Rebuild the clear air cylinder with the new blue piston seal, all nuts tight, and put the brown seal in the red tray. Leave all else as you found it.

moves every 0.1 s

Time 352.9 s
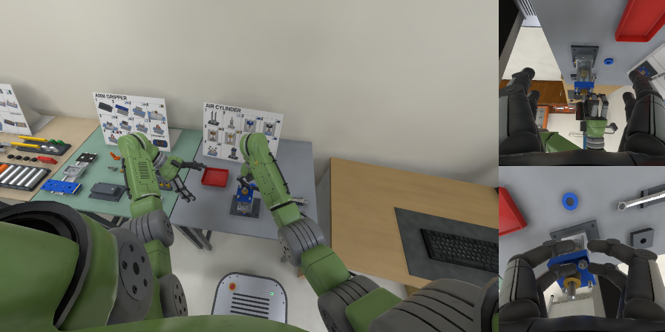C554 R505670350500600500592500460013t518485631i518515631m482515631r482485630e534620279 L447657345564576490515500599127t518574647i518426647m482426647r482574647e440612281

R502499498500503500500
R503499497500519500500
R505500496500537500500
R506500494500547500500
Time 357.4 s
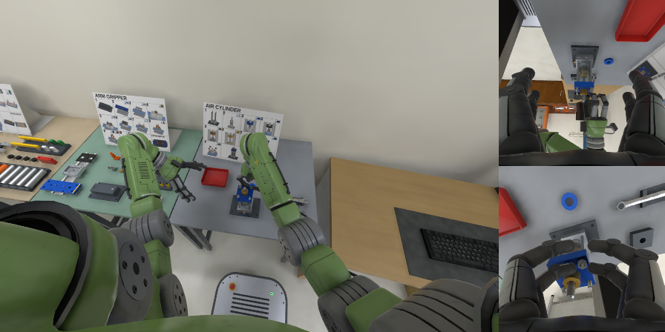C554 R506670350500600500591500460015t518485631i518515630m482516631r482484631e534620279 L447657345564576490515500599127t518574647i518426647m482426647r482574647e440612281

R505500495500537500500
R507500494500547500500
R506499493500549500500
R504499492500549500500
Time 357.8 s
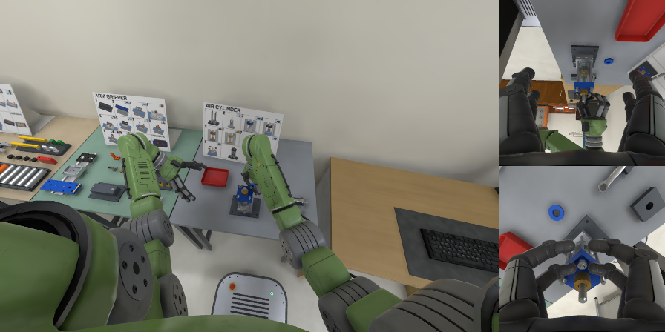C554 R508670348500600500552500415015t518485631i518515630m482516631r482484631e535623277 L447657345564576490515500599127t518574647i518426647m482426647r482574647e440612281

R503499492500545500500
R502500494500529500500
hold
hold
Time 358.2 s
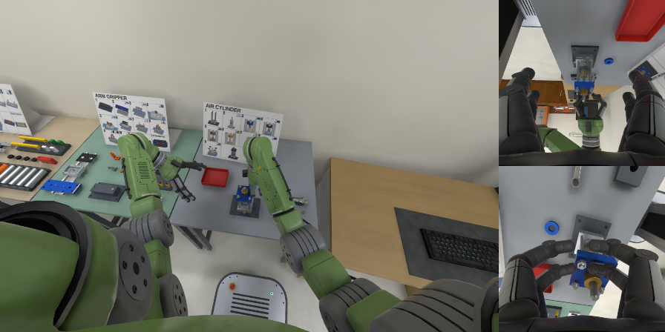C554 R508670346500600500511500401015t518485631i518515630m482516631r482484631e536625276 L447657345564576490515500599127t518574647i518426647m482426647r482574647e440612282

hold
Rt500505500i500495500m500495500r500505500
hold
Rt500505500m500495500r500506500
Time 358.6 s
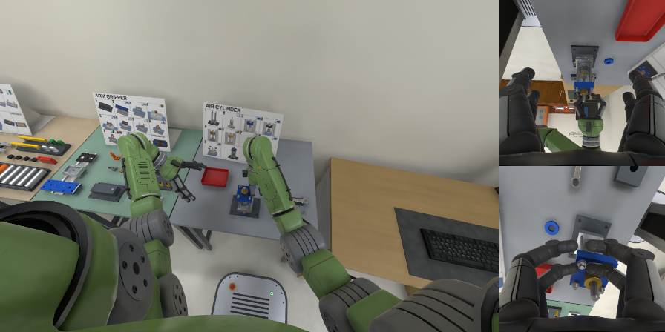C554 R508670346500600500511500401008t518488631i518512630m482513631r482487631e536625276 L447657345564576490515500599127t518574647i518426647m482426647r482574647e440612282

Rt500504500i500495500m500495500r500506500
R501499499i500495500m500499500r500501499
Rt500503500i500495500m500500499
Rt500504500i500496500
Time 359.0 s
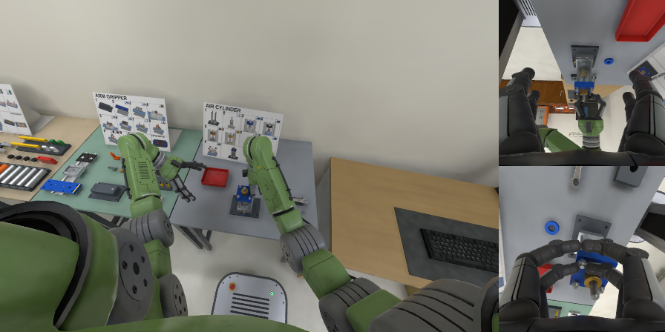C554 R508670346500600500511500401000t518492631i518507631m482512631r482488631e536625276 L447657345564576490515500599127t518574647i518426647m482426647r482574647e440612282

Rt500499500i500499500m500498499r500502499
Rt500502498i500495497m500493497r500507497
hold
Rt500504497i500494496m500491496r500508496
Rr500509496
R500500500500490500500t500504497i500494496m500490495r500510495
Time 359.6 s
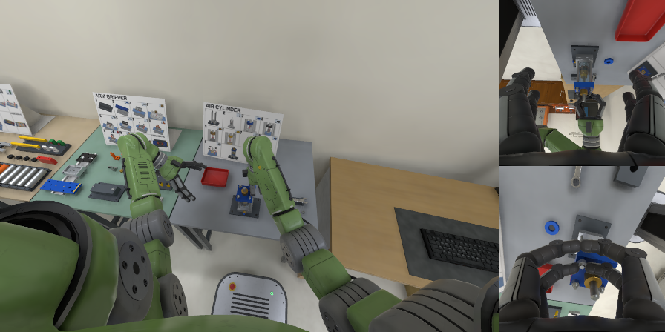C554 R508670346500600500512500401000t518493630i518505630m482512631r482488631e536625276 L447657345564576490515500599127t518574647i518426647m482426647r482574647e440612282

R499499503500471500500t500504497i500493496m500489494r500511494
R498499505500457500500t500505497i500492496m500488494r500512494
R497499506500452500500i500492495m500488493r500513493
R496499505501451500500t500506497i500491495m500487493
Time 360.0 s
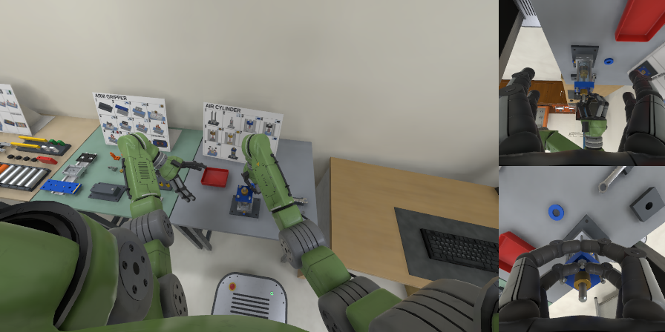C554 R507670348500600500559499420000t518493630i518505629m482512631r482488631e535622278 L447657345564576490515500599127t518574647i518426647m482426647r482574647e440612282

R495499504501451501500t500506496i500490494m500486492r500514492
R496499502501462501500t500507496m500485492
R498500501500481500500i500489493m500484491r500515491
Rt500508495i500488492m500483490r500516490
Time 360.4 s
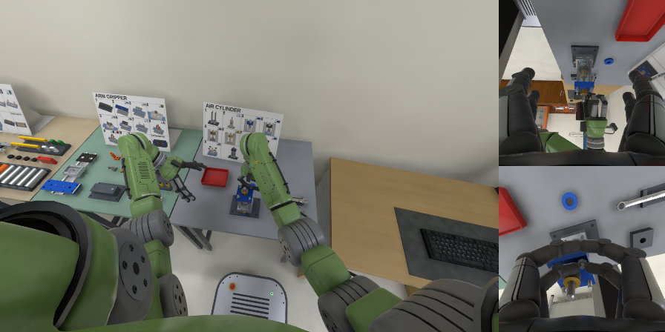C554 R505670350500600500592500460000t518494629i518504629m482512631r482489631e534620279 L447657345564576490515500599127t518574647i518426647m482426647r482574647e440612282

Rr500517490
Rt500508494i500487491m500482489r500517489
Rt500507495i500489492m500483490r500516490
Rt500500498i500497497m500491494r500508494
Rt500493501i500507501m500500498r500499498
Rt500491501i500511501m500503499r500496499
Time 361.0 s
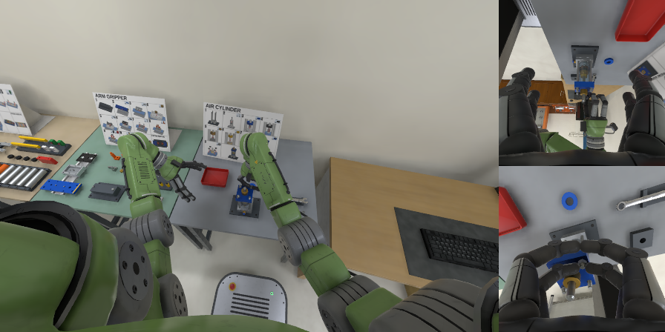C554 R505670350500600500592500460001t518490629i518507629m482512630r482488630e534620279 L447657345564576490515500599127t518574647i518426647m482426647r482574647e440612282

Ri500510502m500504500r500495500
Rt500496501
R501499498r500498500
hold
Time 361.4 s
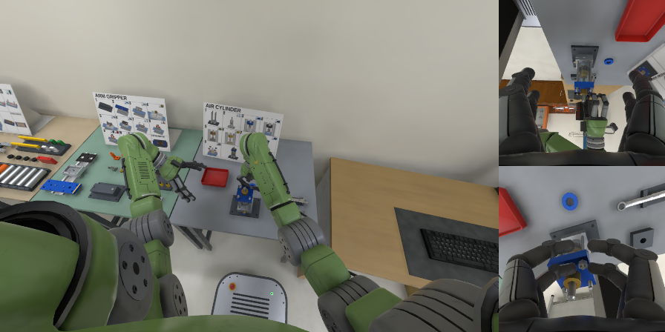C554 R505670350500600500591500460014t518484631i518515630m482516631r482484631e534620279 L447657345564576490515500599127t518574647i518426647m482426647r482574647e440612281

R502499497500510500500
R505499496500529500500
R507500495500543500500
R506500493500548500500
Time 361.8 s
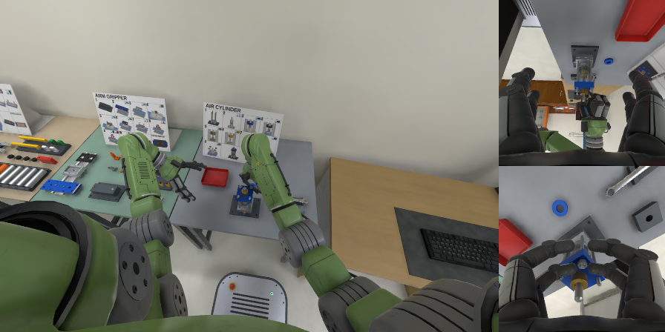C554 R507670349500600500572500431015t518484631i518515631m482516631r482484630e535622278 L447657345564576490515500599127t518574647i518426647m482426647r482574647e440612282

R505500492500548500500
R504499492500548500500
R503499494500538500500
R502499496500520500500
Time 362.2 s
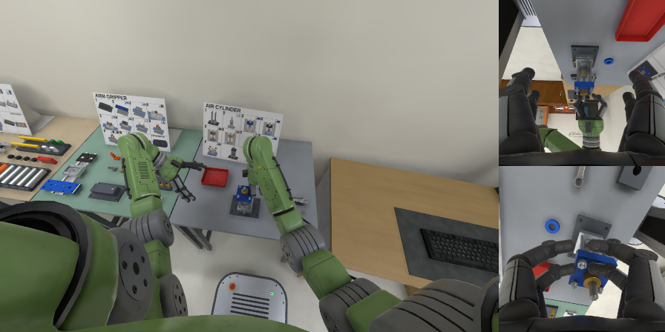C554 R508670346500600500513500401015t518484631i518515631m482516631r482484630e536625276 L447657345564576490515500599127t518574647i518426647m482426647r482574647e440612282

R501500498
hold
hold
Rt500506500i500495500m500495500r500505500
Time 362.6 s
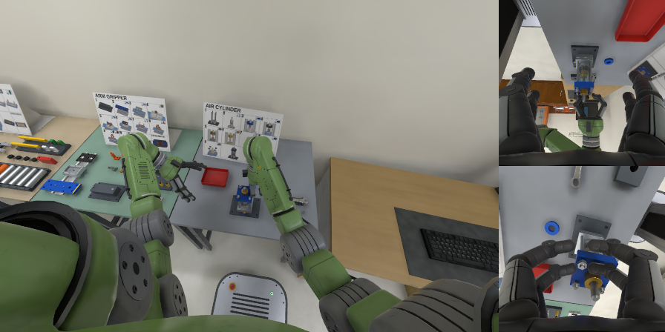C554 R508670346500600500511500401015t518484631i518515631m482516631r482484630e536625276 L447657345564576490515500599127t518574647i518426647m482426647r482574647e440612282

hold
Rt500505500i500495500m500495500
Rt500504500i500495500m500495500r500505500
Rt500503500i500495500m500500499r500500501
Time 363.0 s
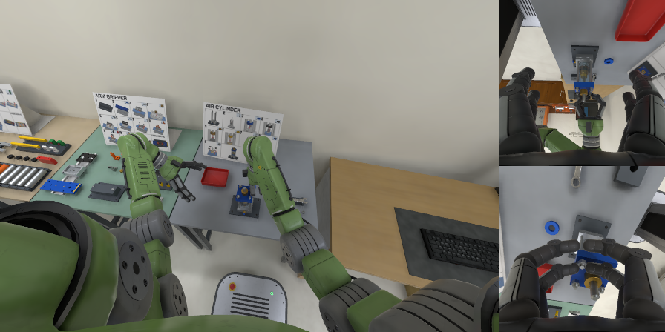C554 R508670346500600500511500401002t518491631i518509631m482512631r482488631e536625276 L447657345564576490515500599127t518574647i518426647m482426647r482574647e440612282

Rt500503500i500495500m500500499r500500499
Rt500504500i500496500m500500499r500500499
Rt500501498i500497498m500495498r500505498
Rt500507494i500487491m500485492r500515492
Rt500514488i500477481m500475483r500525483
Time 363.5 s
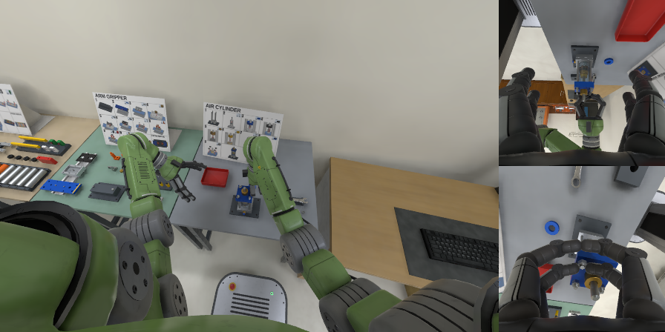C554 R508670346500600500511500401000t518493630i518505630m482512631r482488631e536625276 L447657345564576490515500599127t518574647i518426647m482426647r482574647e440612282

Rt500519484i500473474m500469474r500531474
Rt500518485i500474476
R500500500500490500500
R499500503500471500500t500517486
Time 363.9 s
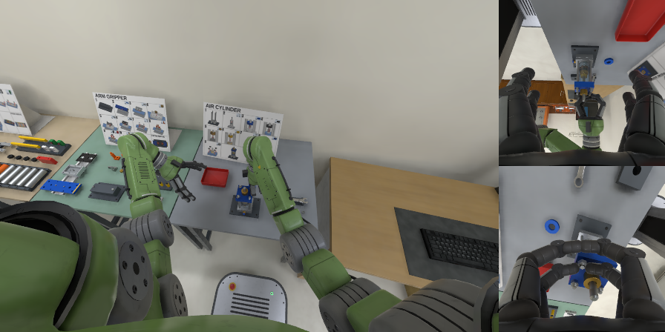C554 R508670346500600500521500402000t518495629i518504629m482512631r482488631e536625276 L447657345564576490515500599127t518574647i518426647m482426647r482574647e440612282

R498499505500457500500
R497499505500452500500
R496499505501451500500
R495499504501451500500
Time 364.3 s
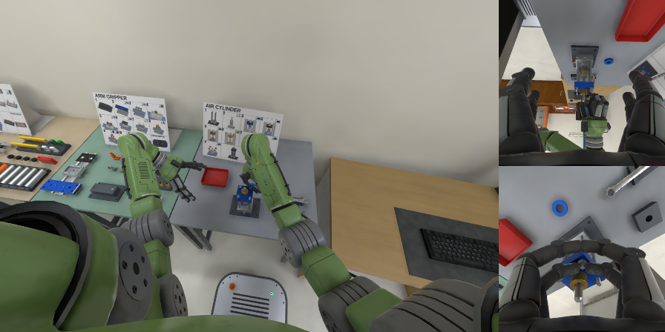C554 R507670349500600500578500438000t518495629i518504629m482512631r482488631e535621278 L447657345564576490515500599127t518574647i518426647m482426647r482574647e440612282

R496499502501462500500
R498499501500480500500
hold
hold
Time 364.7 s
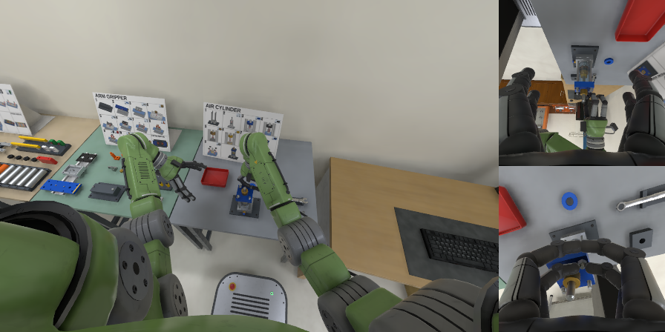C554 R505670350500600500592500460000t518495629i518504629m482512631r482489631e534620279 L447657345564576490515500599127t518574647i518426647m482426647r482574647e440612282

R501500499
Rt500515488i500476480m500471477r500529477
Rt500506495i500489491m500482488r500517488
Rt500494500i500505499m500497497r500502497
Rt500490502i500511502m500503500r500496500
Rm500504500r500495500
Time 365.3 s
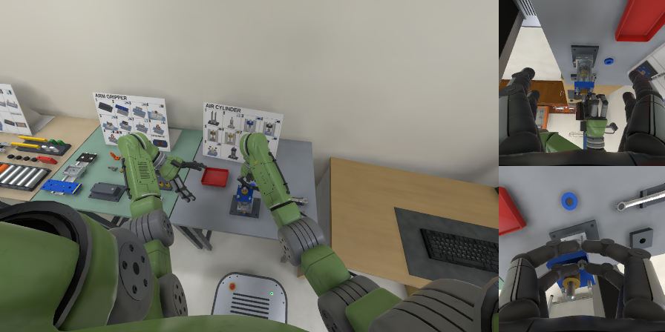C554 R506670350500600500592500460006t518488630i518510629m482513630r482487630e534620279 L447657345564576490515500599127t518574647i518426647m482426647r482574647e440612282

Rm500505501r500495501
Rm500502500r500498500
hold
R502499497500511501500i500501500
